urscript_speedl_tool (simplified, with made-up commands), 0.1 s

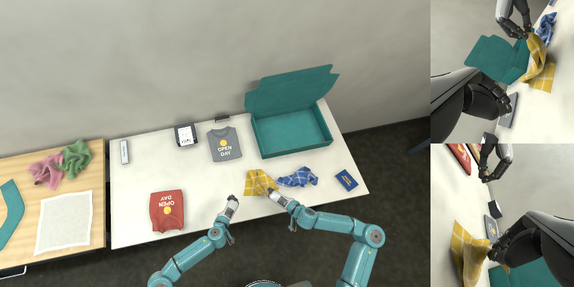R 215 1214 299, -8 83 56, -82 -37 43, 0, tips 15 36 125, 21 49 125, 5 48 126. L 9 1214 258, -8 83 56, -59 41 -70, 0, tips 16 -44 124, 21 -58 125, 4 -50 125. Base. Camera 1344, -5 90 42, 100 5 0

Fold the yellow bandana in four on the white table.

right: speedl(in_tool([0.056, -0.048, -0.006, 0.00, 0.00, 0.00]), a=5)
right: rq_move(254)
right: set_thumb([0.000, 0.000, 0.000])
right: set_index([0.000, 0.000, 0.000])
right: set_middle([0.000, 0.000, 0.000])
left: speedl(in_tool([0.050, 0.054, -0.005, 0.00, 0.00, 0.00]), a=5)
left: rq_move(255)
left: set_thumb([0.000, 0.000, 0.000])
left: set_index([0.000, 0.015, 0.001])
left: set_middle([0.000, 0.000, 0.000])
set_base([0.000, 0.000, 0.00])
